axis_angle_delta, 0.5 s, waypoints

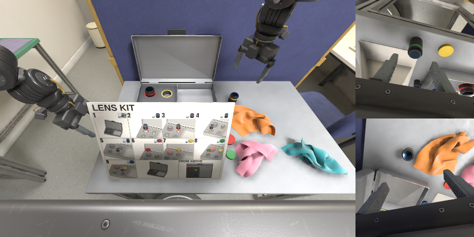R 603 -287 208, 0 0 -100, -83 -56 0, 110. L 403 319 107, 0 -34 -94, 100 0 0, 65. Base. Head 0 54. Camera 123 0 547, 58 0 -81, 0 -100 0

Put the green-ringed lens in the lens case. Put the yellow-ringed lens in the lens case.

right position: 0.8 -0.2 -1.7; rotation: 0.00 0.01 -1.00 25.0
left position: 0.0 0.0 0.0
